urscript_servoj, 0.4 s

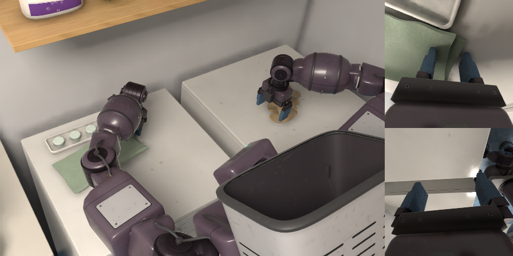R joints 93 108 -60 123 104 -84 -56, 568 -388 150, 0 0 -100, -99 -12 0, 94. L joints 108 29 -69 54 76 -96 -124, 827 35 17, -3 16 -99, 13 -98 -16, 46. Torso joints 115. Camera -180 498 1123, 58 -42 -70, -55 -83 5
servoj([1.6238, 1.8810, -1.0386, 2.1504, 1.8171, -1.4694, -0.9736]) # right
rq_move(0) # right
servoj([1.8914, 0.5057, -1.1964, 0.9492, 1.3193, -1.6829, -2.1688]) # left
rq_move(130) # left
set_torso([0.115])

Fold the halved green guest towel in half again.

servoj([1.6269, 1.8823, -1.0357, 2.1514, 1.8187, -1.4722, -0.9723]) # right
servoj([1.8863, 0.5192, -1.1952, 0.9670, 1.3189, -1.6849, -2.1660]) # left
rq_move(155) # left
set_torso([0.114])
